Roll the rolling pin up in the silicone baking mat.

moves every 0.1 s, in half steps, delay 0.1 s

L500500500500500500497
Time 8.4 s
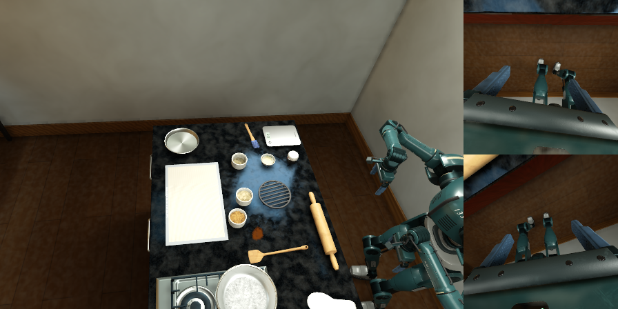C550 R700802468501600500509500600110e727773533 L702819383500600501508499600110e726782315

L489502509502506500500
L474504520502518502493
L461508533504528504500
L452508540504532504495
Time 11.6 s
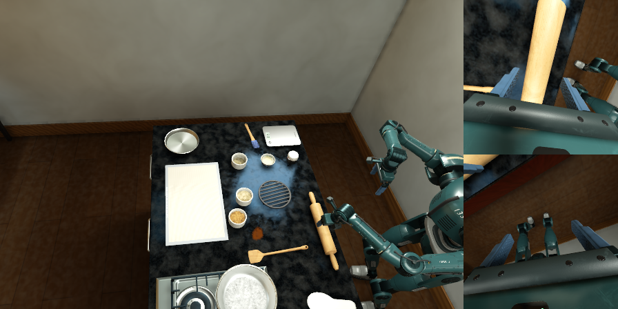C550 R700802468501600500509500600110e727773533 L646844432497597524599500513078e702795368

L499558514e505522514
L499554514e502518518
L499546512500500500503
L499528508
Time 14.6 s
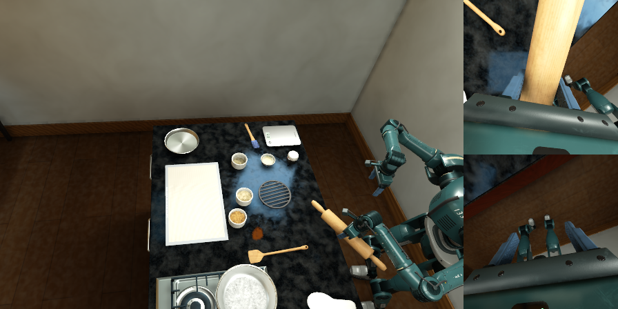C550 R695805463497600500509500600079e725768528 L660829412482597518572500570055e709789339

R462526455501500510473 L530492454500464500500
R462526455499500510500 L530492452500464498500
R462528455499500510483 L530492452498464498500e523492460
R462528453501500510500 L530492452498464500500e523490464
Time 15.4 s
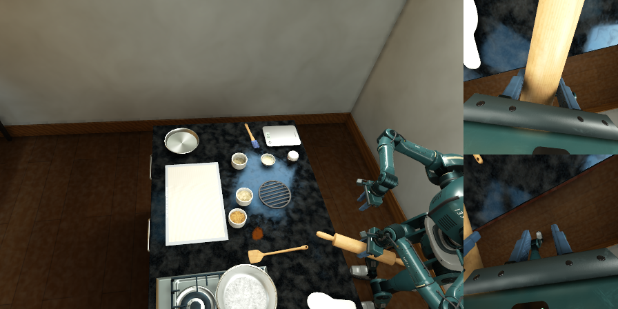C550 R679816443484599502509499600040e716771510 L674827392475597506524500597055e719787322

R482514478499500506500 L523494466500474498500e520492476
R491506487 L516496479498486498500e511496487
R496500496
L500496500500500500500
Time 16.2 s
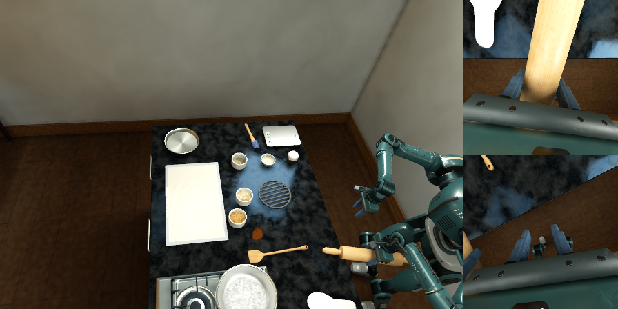C550 R675819439480598502509500600040e715772507 L678826386475597502509500600055e722787319

B509492479
B513489470
B517487462
B520484454
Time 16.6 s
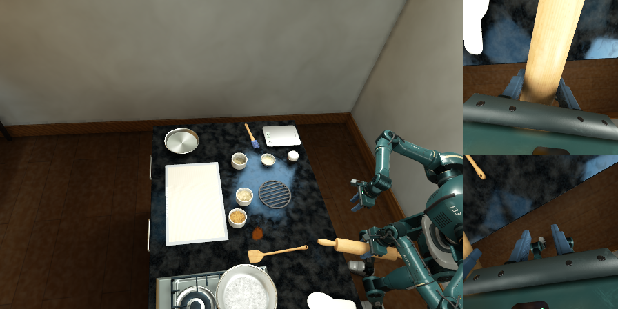C550 R672819451481598503516500599040e717772518 L671826398476597504516500599055e708787331

B522481447
B525479441
B527477435
B529475430
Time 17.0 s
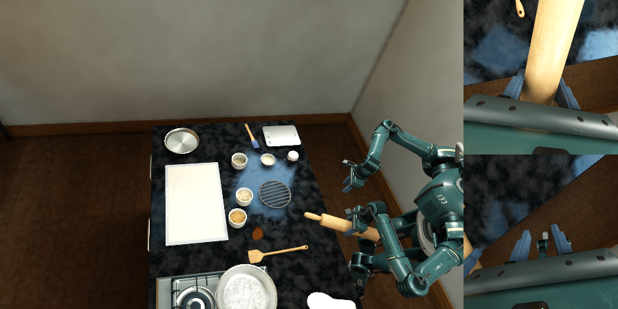C550 R669819476481598506530500596040e722772535 L660826424476597507529500596055e690787349

B531473425
B533471421
B534470419
B534470418
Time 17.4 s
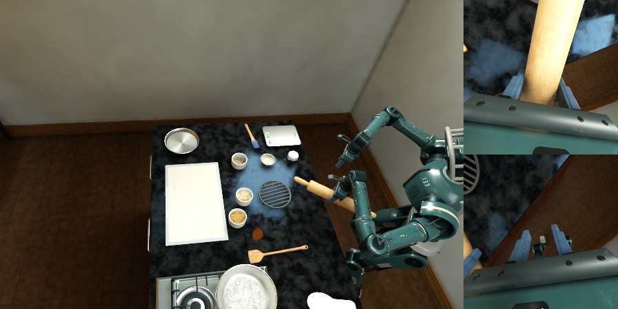C550 R672819522483598510553500585040e740772568 L650826473479597513552500585055e657787400

L502496499 B534470417
B534470417
B533470418
B532471421
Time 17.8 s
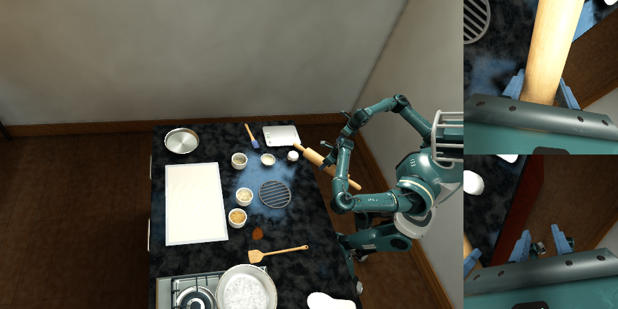C550 R683819559486598514570500572040e757772587 L652826516482597517570500572055e644787437

B532472424
B530474428
B528476432
B526478438
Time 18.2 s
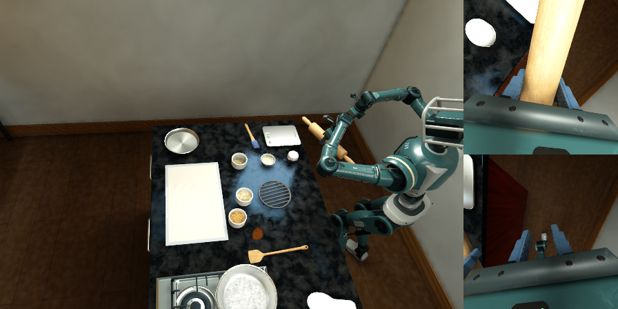C550 R707819599490598517586500552040e789772608 L666827566487597521586500552055e639787495

B524480444
B521483452
B517486459
B514489467
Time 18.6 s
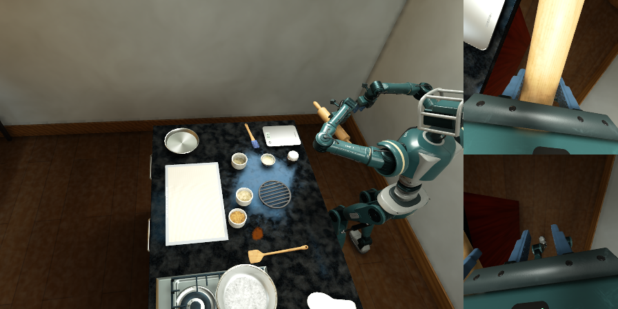C550 R727819620492598518593500537040e808772616 L681826594491597523593500537055e642787527

B510492475
B507494484
B504497493
B504499500
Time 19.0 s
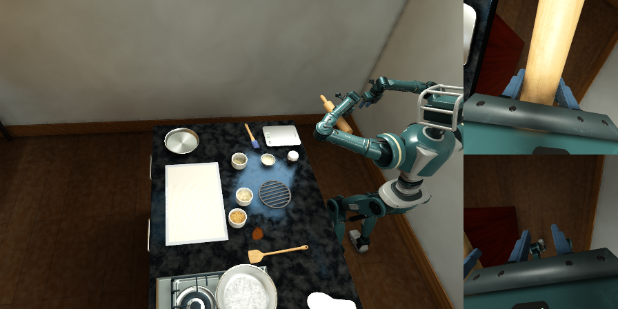C550 R736819627494598518595500531040e814772618 L688826604492597523595500531055e644787537

B509498505
B517494509
B525491514
B533489518
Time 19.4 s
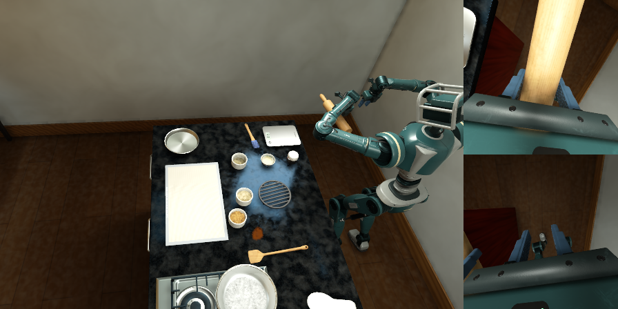C550 R734819632493598519594500533040e812772626 L687826608492597524594500533055e644787541

B540488521
B546486524
B551484527
B556483531
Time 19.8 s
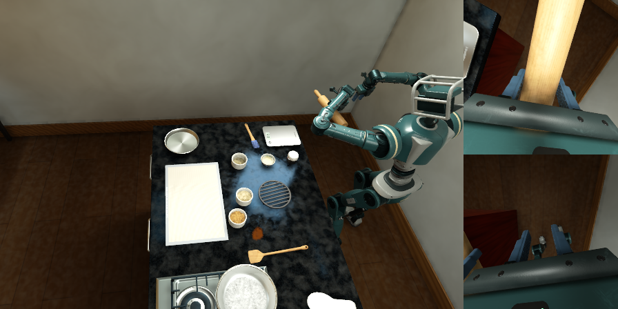C550 R727819645492598518593500538040e806772642 L681826619491597523592500538055e642787549

B561482533
B564481535
B566480536
B568480537
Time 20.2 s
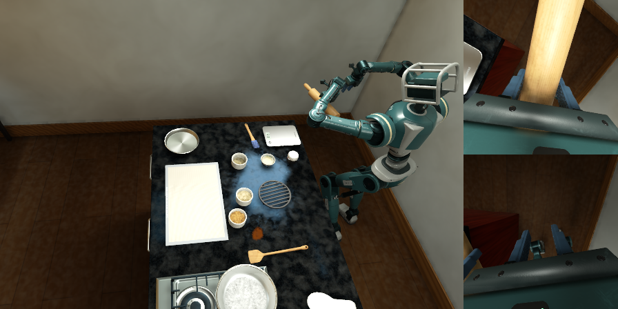C550 R711819670491598517588500548040e787772679 L669826638488597522588500548055e637787566

B569480537
B568480537
B567480536
B565481535
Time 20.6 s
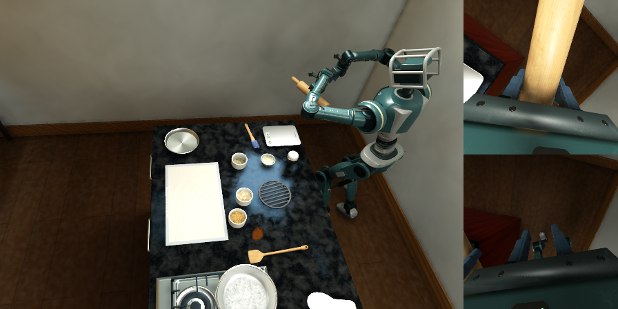C550 R692819693489598516582500557040e767772710 L653826657486597520582500558055e630787582

B562482534
B558483532
B553483529
B548485526
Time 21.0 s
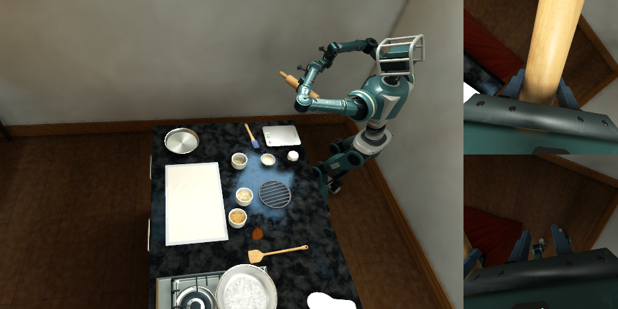C550 R673819711487598515576500565040e747772735 L638826671484597519576500565055e623787594

B542487522
B535489519
B528491515
B520494511
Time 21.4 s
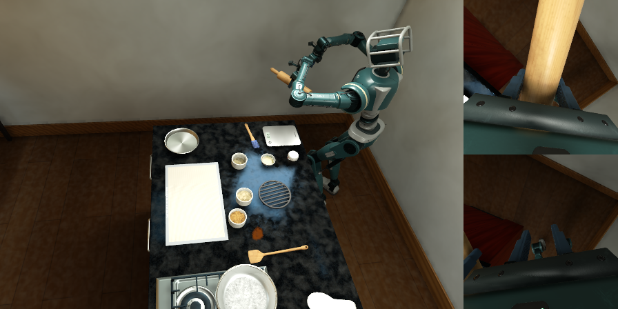C550 R660819722486598514571500570040e733772750 L628827680483597517571500570055e618787601

B513496507
hold
hold
hold
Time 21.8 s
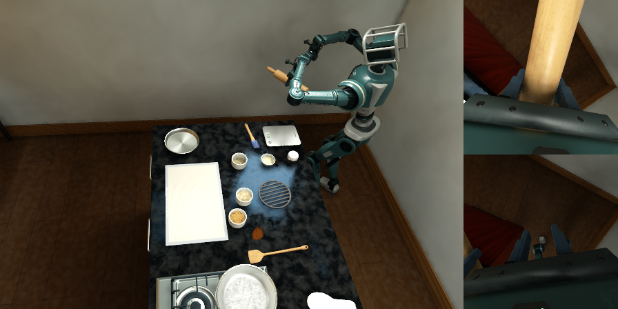C550 R656819725486598514570500571040e730772753 L625827683482597517570500571055e617787603

hold
hold
hold
B504497506
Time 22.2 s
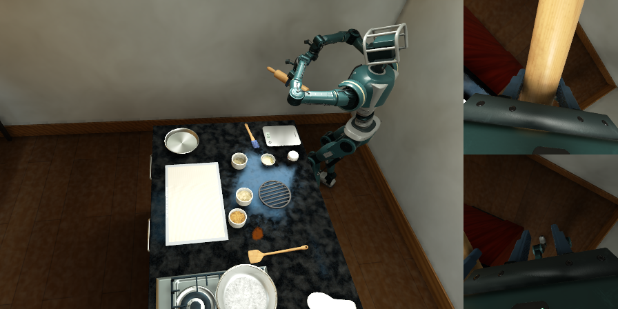C550 R657819725486598514570500571040e730772753 L625826682482597517570500571055e617787603

B510493516
B518488529
B525483540
B532478550
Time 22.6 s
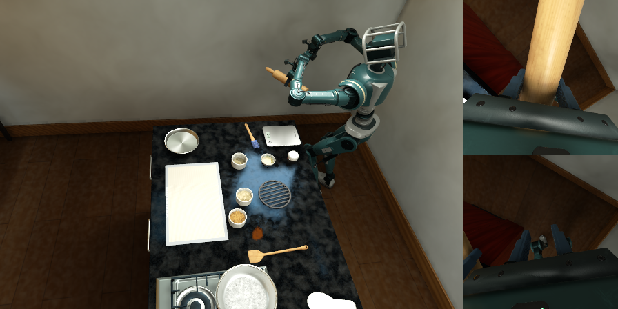C550 R652819725485598513567500574040e724772756 L623826682481597517567500574055e618787602

B537475558
B542472566
B546470572
B549469576
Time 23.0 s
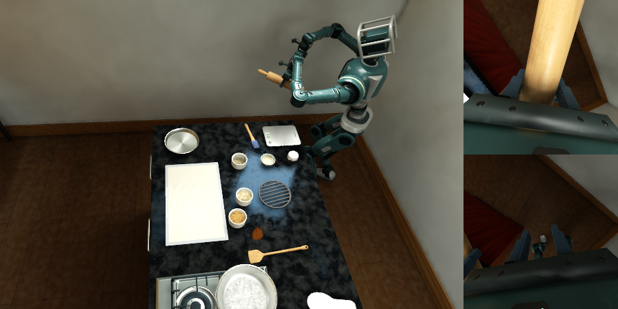C550 R632819727483598510551500586040e692772773 L611826678479597513551500586055e623787598

B551468578
B551468579
B550468578
B548470575
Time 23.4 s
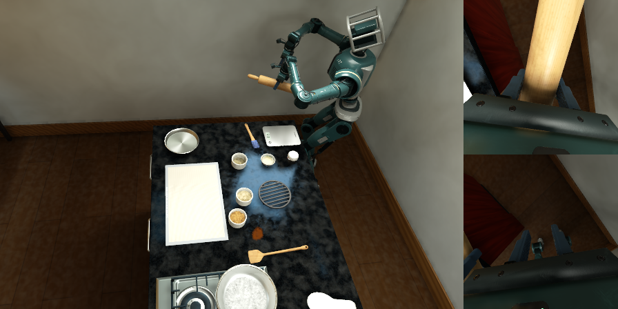C550 R610819724481598506532500595040e665772781 L600826672477597508532500595055e627787597

B544472569
B540474562
B534477554
B528481545
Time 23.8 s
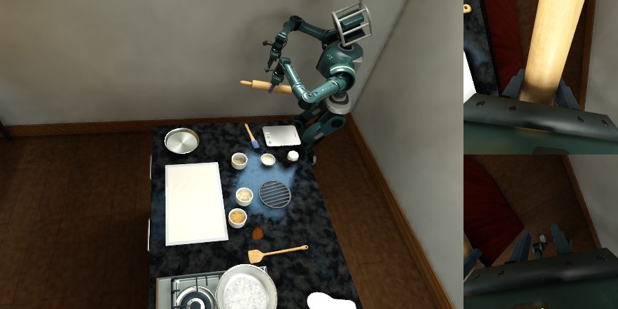C550 R588819716481598502510500600040e625772783 L590826663476597502510500600055e634787596

B521485535
B514490523
B507495511
B505498504
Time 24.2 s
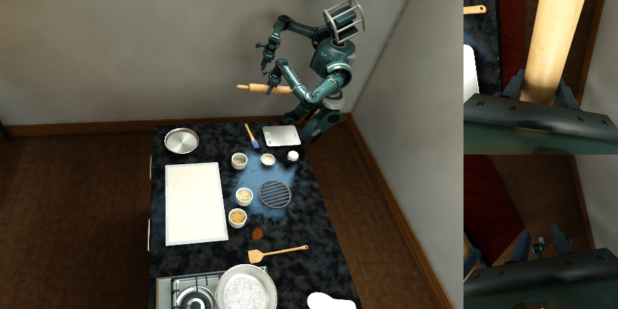C550 R579819711481598500500500600040e613772782 L586826659475597500500500600055e636787596

B511497503
B522494507
B533491511
B543488515
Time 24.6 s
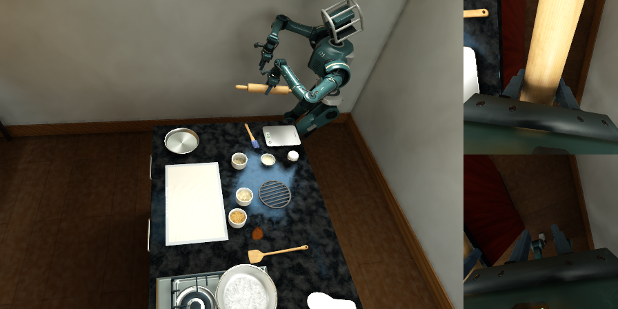C550 R573819711480598500499500600040e603772783 L581826658475597500499500600055e630787596

B551486518
B557484520
B561483521
B564483522
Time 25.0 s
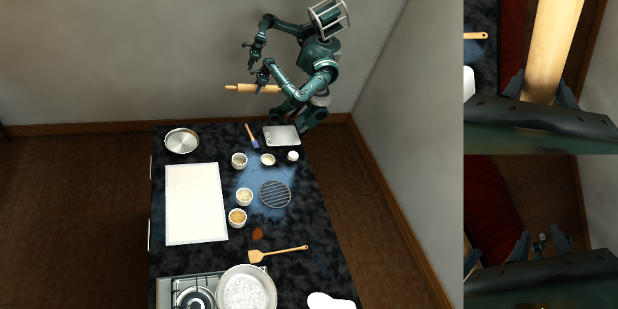C550 R554819710480598499494500600040e583772783 L565826658475597499494500600055e618787598

B566483522
B565483522
B562483521
B557484520
